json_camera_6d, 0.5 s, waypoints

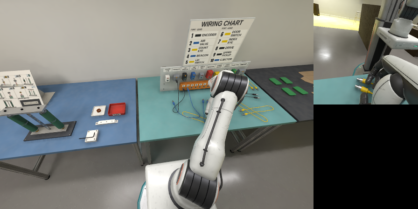R 462 128 857, 34 73 59, -42 68 -60, 12, tips 24 43 155, 25 91 157, 9 61 105, -14 57 94, -30 56 84. Base. Head -8 49. Camera 1594, 0 -66 -75
{"arm": {"position": [0.462, 0.128, 0.857], "rotation": [0.841, 0.041, -0.540, -0.418, 0.682, -0.600], "gripper": 0.012, "thumb": [0.024, 0.043, 0.155], "index": [0.025, 0.091, 0.157], "middle": [0.009, 0.061, 0.105], "ring": [-0.014, 0.057, 0.094], "little": [-0.030, 0.056, 0.084]}, "base": [0.000, 0.000, 0.000], "head": [-0.135, 0.849]}

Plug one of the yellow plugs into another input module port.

{"arm": {"position": [0.465, 0.128, 0.870], "rotation": [0.844, 0.039, -0.535, -0.411, 0.687, -0.599], "gripper": 0.011, "thumb": [0.024, 0.043, 0.155], "index": [0.024, 0.090, 0.156], "middle": [0.009, 0.062, 0.105], "ring": [-0.014, 0.057, 0.094], "little": [-0.030, 0.056, 0.084]}, "base": [0.000, 0.000, 0.000], "head": [-0.133, 0.849]}
